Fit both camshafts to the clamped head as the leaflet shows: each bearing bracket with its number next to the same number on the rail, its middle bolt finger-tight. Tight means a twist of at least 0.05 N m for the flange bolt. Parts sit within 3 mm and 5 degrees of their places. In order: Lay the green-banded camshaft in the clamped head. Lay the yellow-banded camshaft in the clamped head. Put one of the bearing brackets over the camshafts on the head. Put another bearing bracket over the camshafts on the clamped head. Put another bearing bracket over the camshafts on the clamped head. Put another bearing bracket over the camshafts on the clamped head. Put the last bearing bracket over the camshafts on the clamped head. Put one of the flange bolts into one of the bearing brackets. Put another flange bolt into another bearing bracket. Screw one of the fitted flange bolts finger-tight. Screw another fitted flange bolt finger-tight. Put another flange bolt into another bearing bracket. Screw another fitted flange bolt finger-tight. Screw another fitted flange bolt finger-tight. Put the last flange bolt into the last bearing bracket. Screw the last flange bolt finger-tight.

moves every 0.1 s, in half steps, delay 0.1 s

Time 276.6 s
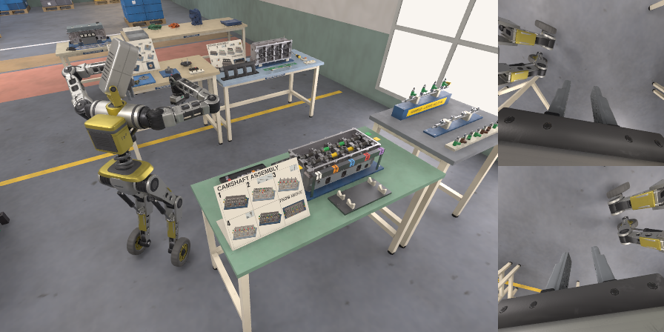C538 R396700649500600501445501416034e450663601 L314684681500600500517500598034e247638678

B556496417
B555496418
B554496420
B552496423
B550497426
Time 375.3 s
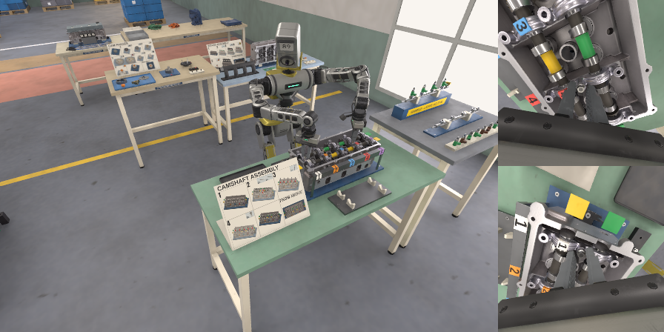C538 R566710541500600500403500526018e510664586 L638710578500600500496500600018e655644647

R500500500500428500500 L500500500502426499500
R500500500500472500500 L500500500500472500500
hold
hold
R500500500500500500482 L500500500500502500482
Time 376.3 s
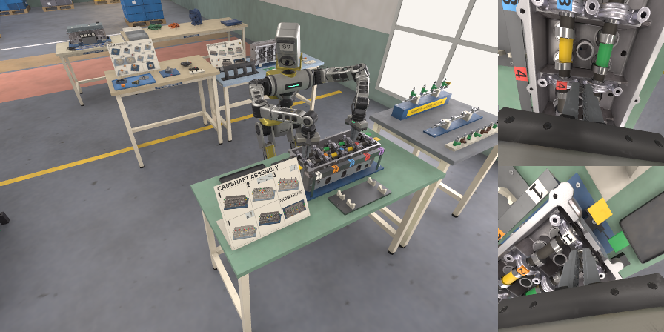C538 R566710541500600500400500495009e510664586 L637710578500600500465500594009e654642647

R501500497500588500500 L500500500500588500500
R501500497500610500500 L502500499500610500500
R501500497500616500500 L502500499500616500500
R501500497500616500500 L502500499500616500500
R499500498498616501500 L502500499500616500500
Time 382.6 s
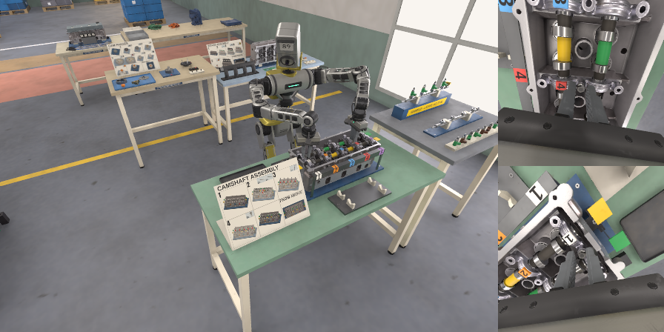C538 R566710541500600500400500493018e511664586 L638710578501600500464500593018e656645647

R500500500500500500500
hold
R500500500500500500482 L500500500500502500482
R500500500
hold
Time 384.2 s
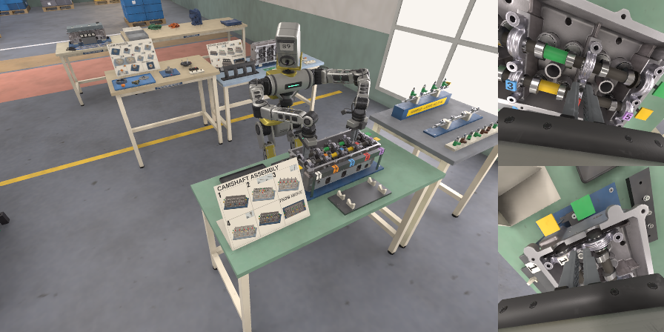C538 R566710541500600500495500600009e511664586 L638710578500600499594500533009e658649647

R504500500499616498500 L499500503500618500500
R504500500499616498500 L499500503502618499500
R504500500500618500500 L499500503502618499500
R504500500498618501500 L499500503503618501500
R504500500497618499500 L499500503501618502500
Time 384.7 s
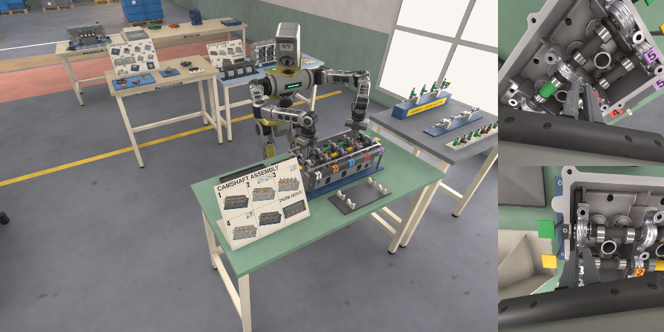C538 R566710541499600500586500551009e511665586 L638710578500600499573500432009e659652647

R504500500499618498500 L499500503500618500500
R504500498499618498500 L501500502500618500500e500502500
R504500498500618500500 L501500502502618499500
R504500498500618500500 L501500502502618499500
R502498499498618501500 L501500502502616499500
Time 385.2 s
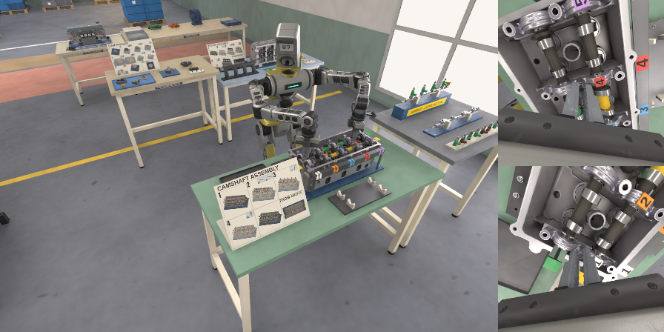C538 R566710541500600501585501447009e511665586 L638711578500600500472500404009e659654647

R501498497497618499500 L501500502500616500500
R501498497499618498500 L501500502500616500500
R501498497500618500500 L503500501502616499500
R499498498500618500500 L503500501502618499500
R499498498498616501500 L503500501502616499500e499500498
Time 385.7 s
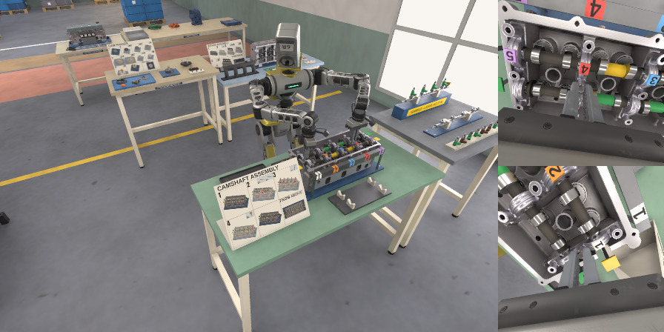C538 R566710541500600501503501400009e511666586 L638711578500600500405500470009e659656647

R500498500498582501500 L503500501500582500500e500496500
R500498500500536500500 L503500501500534500500
R500498500500508500500
hold
hold
hold
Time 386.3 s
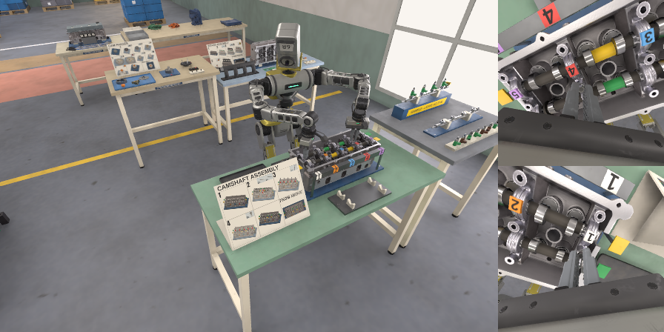C538 R566710541500600500456500410009e511666586 L638711578500600500402500517009e659656647

hold
R500496500
hold
hold
R500496500500500500515 L501500502500500500514
R500496500500500500509 L501500502500500500509
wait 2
R500502500500486500500 L499500498500486500500
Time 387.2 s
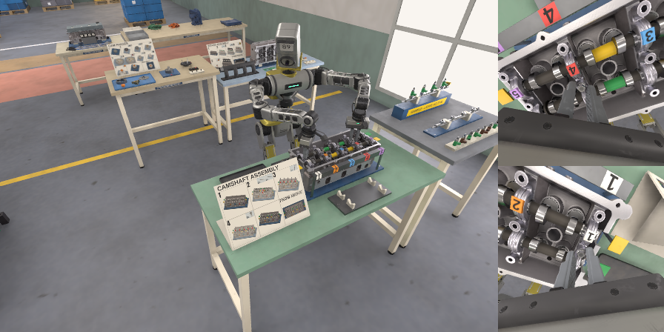C538 R566710541500600500456500410018e511666586 L638711578500600500402500518018e660656647

R500502500500442500500 L499500498500442500500
R500502500500402500500 L499500498500402500500
R500500500500386500500 L499500498500386500500
R500500500500384500500 L500500500500384500500
R500502500500384500500 L500500500500384500500
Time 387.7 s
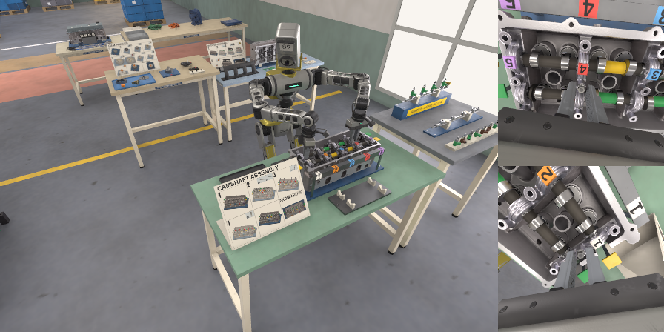C538 R566710541500600500526500403018e511665586 L638711578500600500415500448018e659656647

R500502500500384500500 L500500500500384500500
R500500500500384500500 L500500500500384500500e498488501
R500500500500384500500 L498500501500384500500
R498500501500384500500 L500498500500384500500
R499500498500382500500 L500500500500384500500
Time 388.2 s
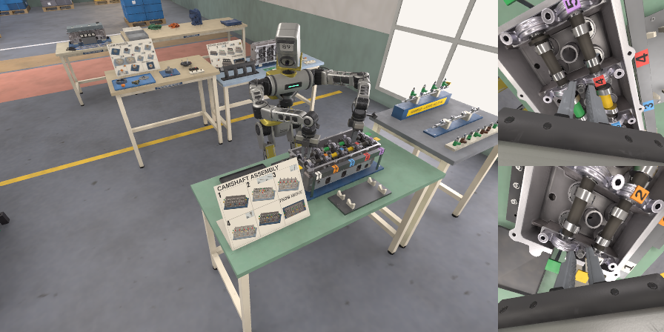C538 R566710541500600500598500478018e511665586 L638711578500600500506500400018e659653647

R500500500500382500500 L500500500500382500500
R501502502500384500500 L500500500500382500500
R500502500500384500500 L500500500498384501500
R500502500500384500500 L500500500500384500500e499486503
R502500499500384500500 L501498502500384500500e496484502
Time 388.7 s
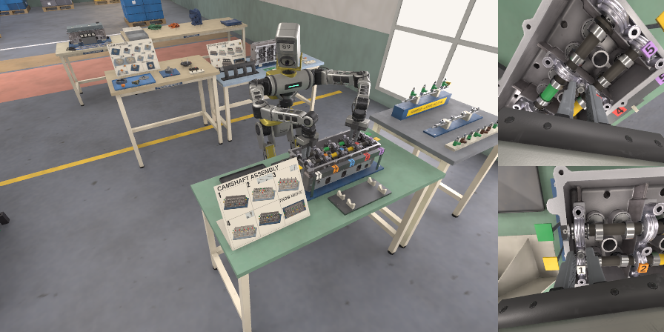C538 R566711541500600500564500577018e510664586 L638711578500600499592500460018e659651647

R500500500502384499500 L500498500500384500500e496486502
R500500500502384499500 L500500500500384500500
R500500500500384500500 L502500499500384500500
R500502500500384500500 L500502500500384500500
R500500500500384500500 L500500500500384500500
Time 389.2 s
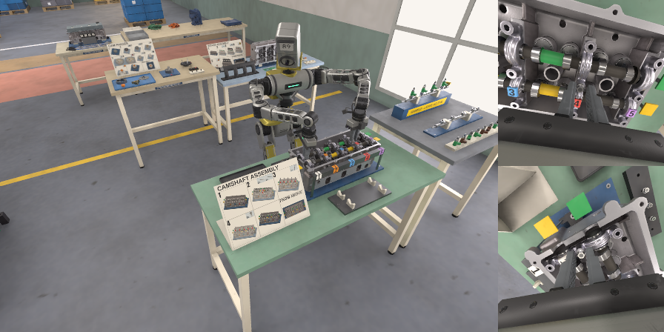C538 R566711541500600500462500592018e511664586 L638711578500600500578500563018e658649647

R500500500500384500500 L500500500500384500500
R500502500500384500500 L500500500500384500500
R500500500500384500500 L500500500500384500500
R500500500500398500500 L500498500500398500500e493484499
R500500500500440500500 L500498500500440500500
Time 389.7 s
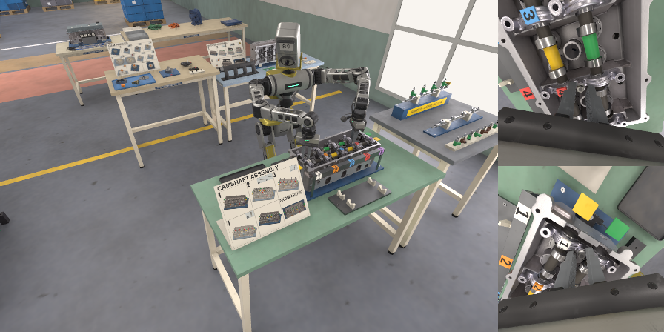C538 R566711541500600500401500510018e510664586 L638711578501600500482500598018e656646647

hold
hold
L500500500
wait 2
R502500499
hold
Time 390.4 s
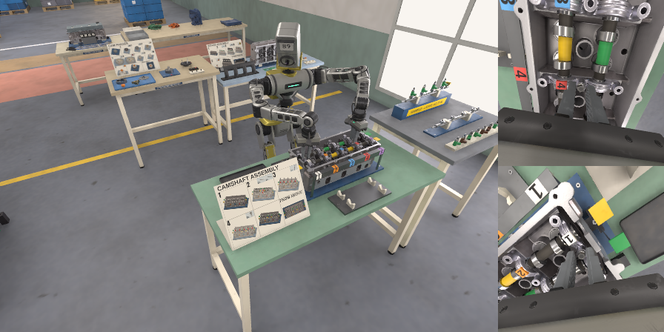C538 R566711541500600500400500493018e510664586 L638710578501600500466500594018e656645647

hold
R498498501
R496496500
hold
hold
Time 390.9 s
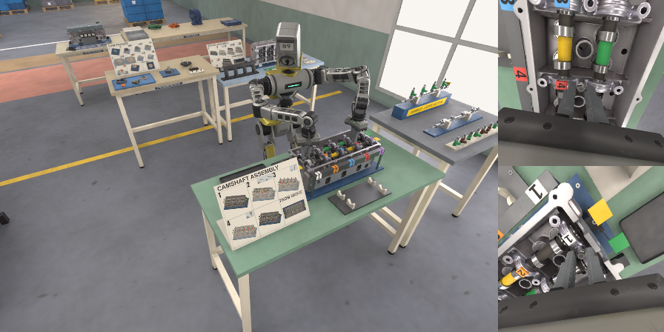C538 R566710541500600500400500494018e510664586 L638710578501600500466500594018e656645647

hold
R500500500500500500482 L500500500500500500482
hold
hold
hold
R498500501500526500500 L500500500500526500500
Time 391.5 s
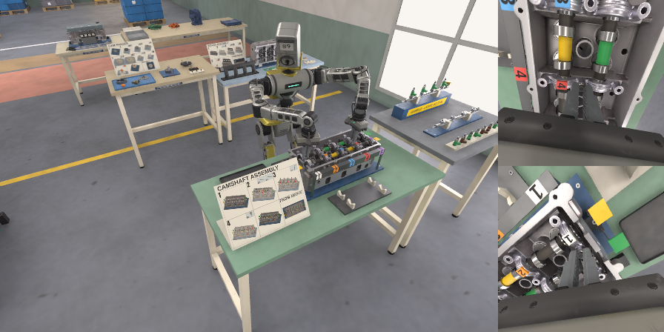C538 R566710541500600500400500493009e510664586 L638710578501600500466500594009e656645647

R498502501500572500500 L498502501500572500500
R498502501500604500500 L498502501500604500500
R498500501500614500500 L498502501500614500500
R500500500500616500500 L499502503502616499500
R500500500500616500500 L499502503502616499500
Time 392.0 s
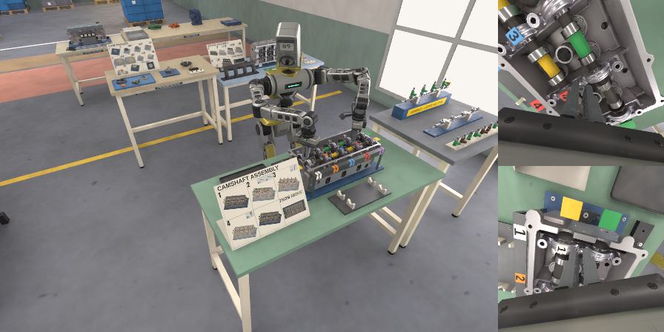C538 R566710541500600500425500566009e510664586 L638711578500600499542500591009e657647647

R500500500500616500500 L499502503500616500500
R500500500500616500500 L499502503500618500500
R500500500500616500500 L499502503502618499500e502506499
R499500498500618500500 L501502502502616499500e500504500
R499500498500618500500 L502502504502616499500
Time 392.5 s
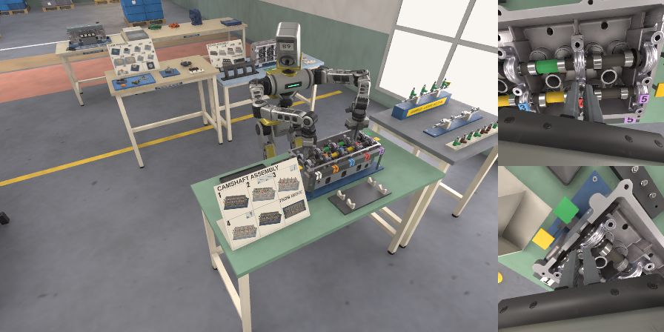C538 R566711541500600500534500594009e510664586 L638711577500600499600500493009e658651647

R499500498500616500500 L502502504502616499500
R499500498500616500500 L502502504502616499500
R499500498498616501500 L503502503502616499500
R499500498498616501500 L503502503502616499500
R498498496500616500500 L503502503501616497500
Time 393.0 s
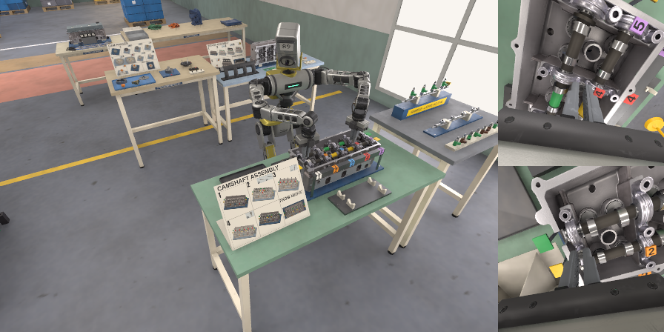C538 R566711541500600500599500514009e510665586 L637711578499600499540500408009e659654647

R498498496500618500500 L503502503499616498500
R498498496498618501500 L503502503500616500500e503500501
R498500496498616501500 L503502503502616499500
R497500497500616500500 L502502504501616497500
R497500497501618502500 L501502502501616497500
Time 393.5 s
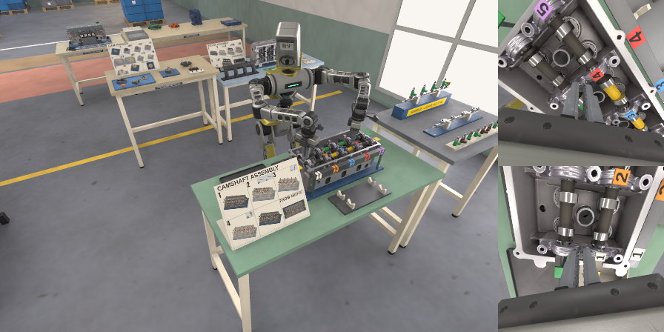C538 R566711541501600500558500418009e510665586 L637711578499600500437499422009e659655647

R497500497501618502500 L501500502502616499500
R497500499498616501500 L503500501502616499500
R497500499498616501500 L503500501500616500500
R497500499501590502500 L501500502500590500500
R497500499501546502500 L501500502500544500500
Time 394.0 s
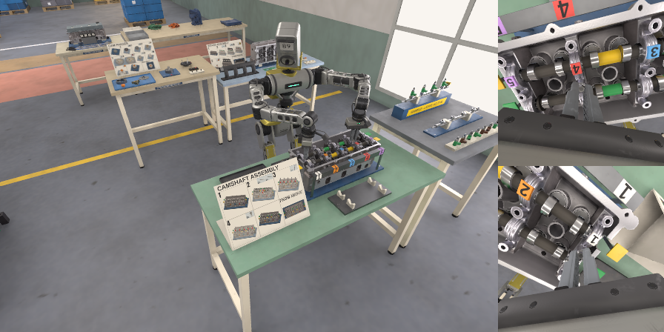C538 R566711541500600500462500408009e510666586 L638711578500600500401500511009e660657647

R497500499500514500500
hold
hold
R497500499500502500515 L500500500502502499515
hold
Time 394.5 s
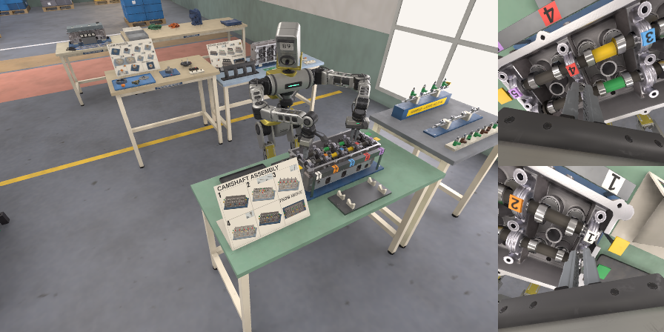C538 R566711541500600500456500410023e510666586 L638711578500600501401500517023e660657647

hold
hold
R498484501500496500500 L496484500
R492456501500492500500 L487456501498498501500
R484448503500474500500 L460448508498492501500
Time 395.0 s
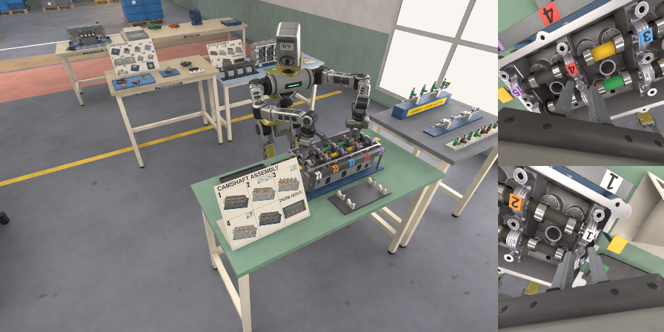C538 R565708541500600500458500409024e510665586 L637708578500600501401500517024e659656646

R476468506500446500500 L418472517500482500500
R472490505500428500500 L388494522500476500500e473482483
R466498506500424500500 L377502522500474500500e465482478
R465500509500424500500 L376502525500474500500
R465500509500424500500 L377502527501474502500
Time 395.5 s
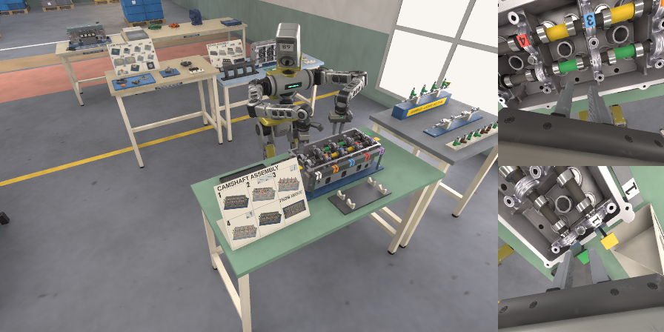C538 R557702543500600500519500402024e501663587 L608703584500600500400500496024e651650642

R466504508501422502500 L377510528501474502500
R466504508501422502500 L381522527500474500500
R465504509500424500500 L388540522500472500500
R465504509500424500500 L397558518500472500500
R465504509500422500500 L409574515501472502500
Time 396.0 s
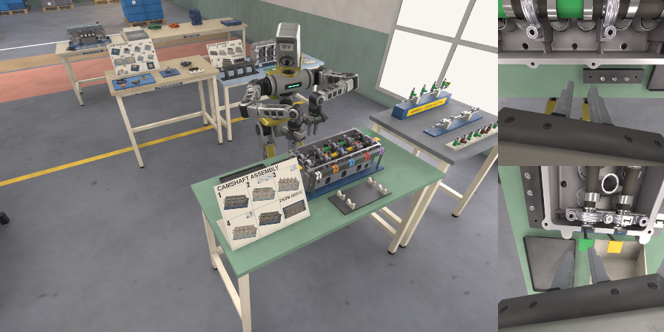C538 R547703545500600500579500439024e491664588 L577712590501600500404501471024e635652633

R465504509500422500500 L420588512499474503500
R464502507500424500500 L437598510498476501500
R466502508501424502500 L450600506500482500500
R466500508501422502500 L468588503500488500500
R466500508502422499500 L486568502
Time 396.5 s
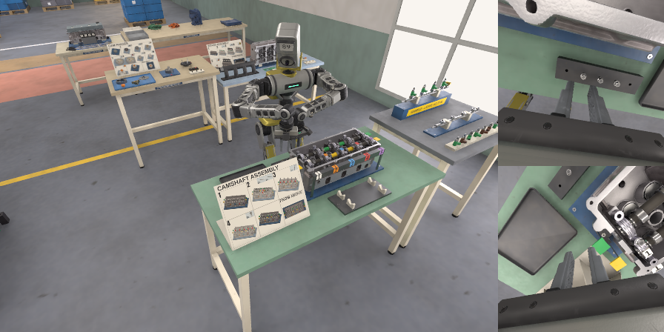C538 R538704547500600500600500508024e482665590 L561737593500600500412501453024e622665628

R465500509502422499500 L498542501
R465500509500424500500
R466500508500424500500
R466500506500422500500 L500500500
R466502506500422500500
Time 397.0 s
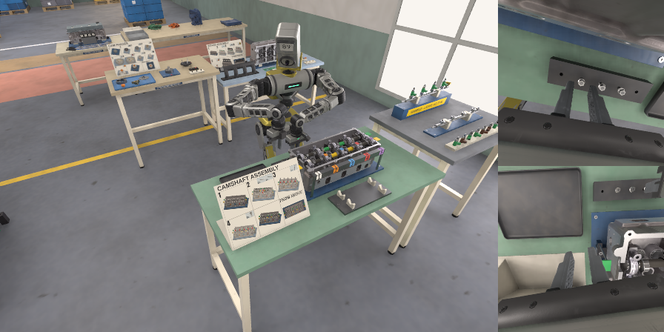C538 R528704549500600500569500572024e474666594 L561742593500600500412500453024e621668628

R466502508500424500500e471494514
R465502509500424500500
R465502509500422500500
R465502509500422500500
R466498508500422500500
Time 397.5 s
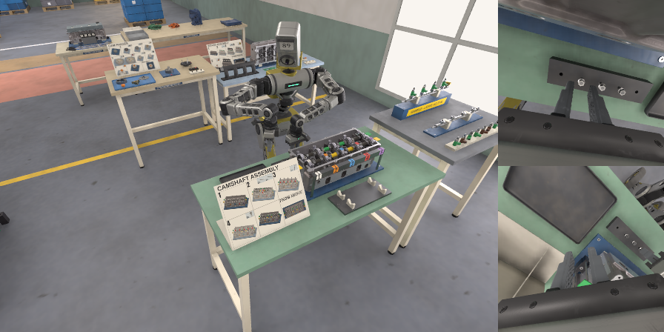C538 R519704552500600500504500600024e466665598 L561742593500600500412500453024e621668628

R465498509500424500500
R465500509501424502500
R465502509501422502500
R466500508500422500500
R466500508500422500500
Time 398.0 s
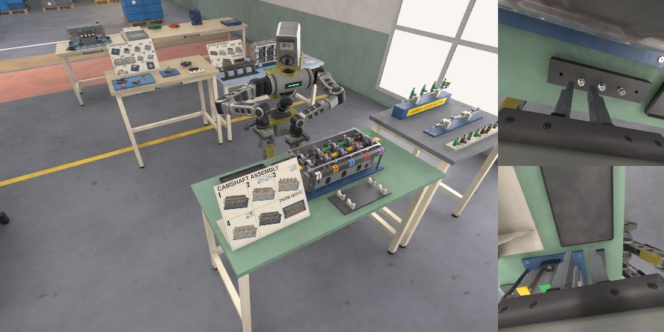C538 R509704554500600500437500577024e459666603 L561742593500600500412500453024e621667628

R466502508500422500500
R468502507500424500500
R468502507500424500500
R466502508501422502500
R465504509501422502500
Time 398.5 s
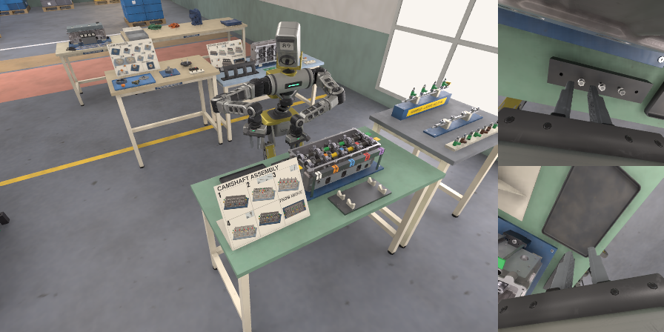C538 R500705556500600500401500516024e453666609 L561742593500600500412500453024e621667628

R465504509500424500500
R465500509500428500500
R470498506500438500500
R478500505502454499500
R486500504500472500500
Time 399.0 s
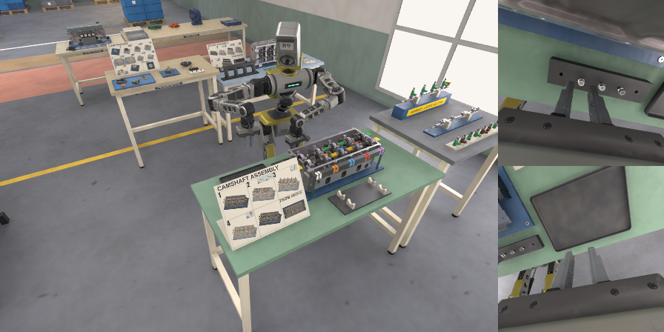C538 R492705558501600500410501457024e449666614 L561742593500600500412500453024e621667628

hold
R500500500501498502500
hold
hold
L497506499
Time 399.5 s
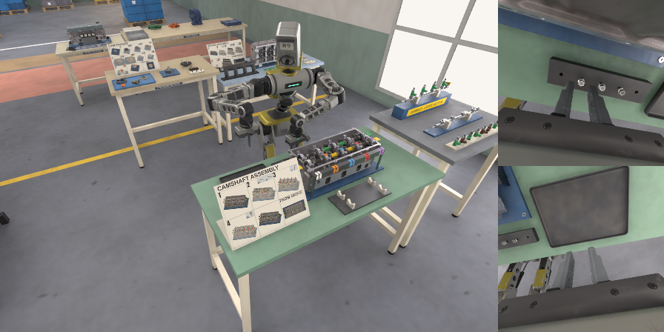C538 R491705558500600500412500452024e448666614 L561742593500600500412500453024e621667628

L497514499
L498518501
L498520501
L498520501
L500516500
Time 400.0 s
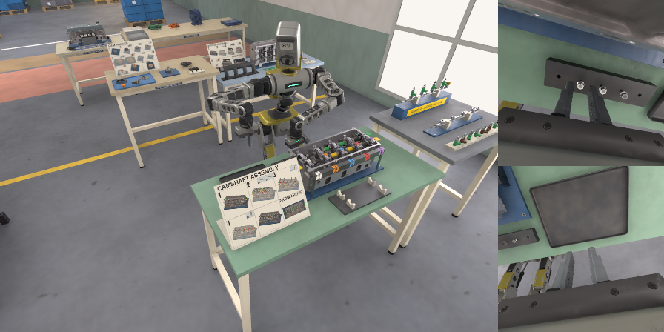C538 R491705558500600500412500452024e448666614 L560746593500600500412500453024e620670628

L500512500
L500510500
hold
L500500500501500502500
hold
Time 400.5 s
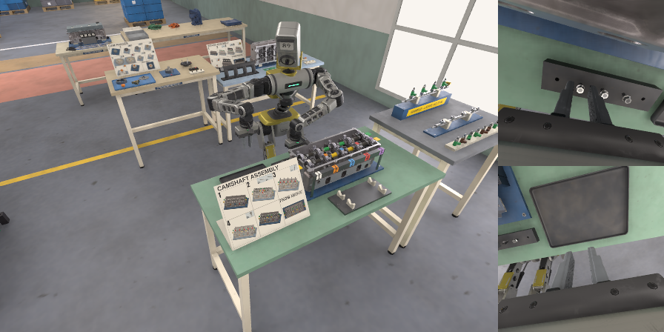C538 R491705558500600500412500452024e448666614 L560749593500600500412500453024e620671628

L501500502
hold
L500500500500500500476
hold
hold
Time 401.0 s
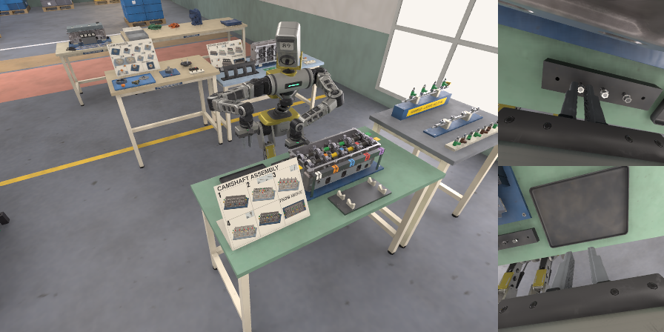C538 R491705558500600500412500452024e448666614 L560749593499600500412499453009e620671628

hold
L500498500
L500482500
L500462500499500498500
L500450500
L500442500
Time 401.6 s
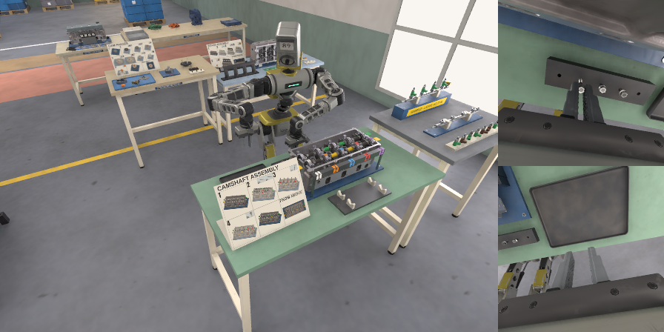C538 R491705558500600500412500452024e448666614 L560743593500600500412500453009e620669628

L503418497
L503392497
L503378501
L505378507500496500500
L520396507500484500500
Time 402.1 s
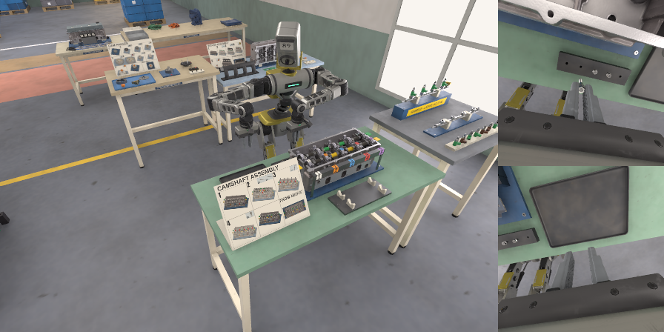C538 R491705558500600500412500452024e448666614 L561713593500600499412500452009e624653629

R503502501 L538420503502468499500
R523514512 L543448499502448499500e529464518
R547526523 L538472497500432500500e525472518
R570538537e509502490 L538486497500426500500e526480515
R587544546 L542490497500426500500
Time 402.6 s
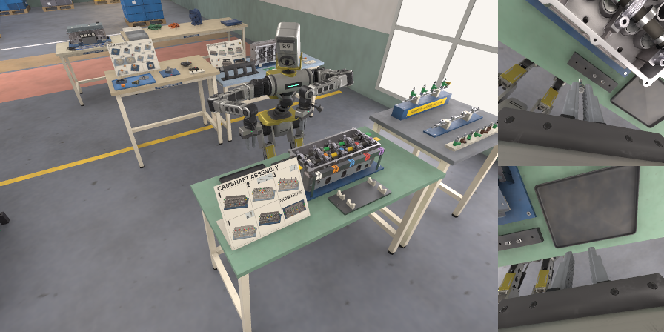C538 R500710563500600500412500452024e450667612 L571700593500600500447500415009e631644634

R594548547 L547494497500424500500
R594552547 L552498500500424500500
R593550545 L553498497500426500500
R595548544 L553500497500426500500
R595548544 L553500497500424500500
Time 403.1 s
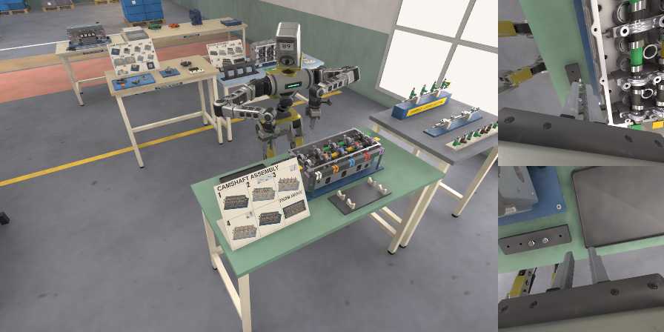C538 R526723576499600500412499452024e460672603 L585699593500600500515500401009e641641638

R590550542e559520460 L553500497500424500500e529486522
R571556533 L553498497500424500500e527484523
R549560523 L556498498502424499500e527488523
R525556513 L554498499500426500500e527490523
R509544505 L552500500500426500500e525490522
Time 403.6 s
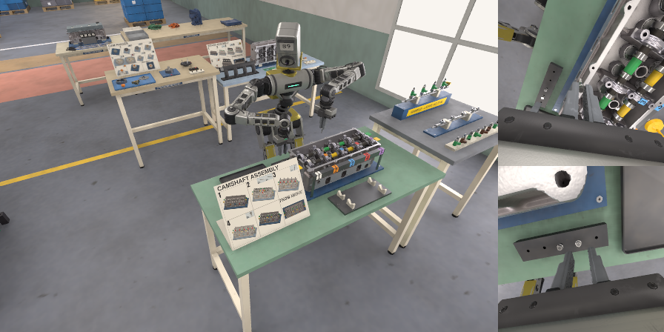C538 R543739583499600500412500452024e472678596 L600699592500600500576500435009e649637645

R500522500 L551500498500424500500
L553502497499424498500
L553502497500426500500
R500500500 L554500499500426500500
L554498499500424500500
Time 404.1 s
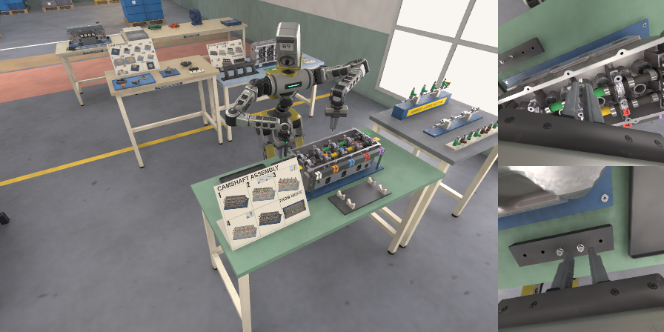C538 R543741583500600500412500452024e472680596 L614699591500600500600500500009e655636651

L554498499500424500500
L555500501502424499500
L555500501502424499500e510488519
L552500500499426498500
L551500498499426498500
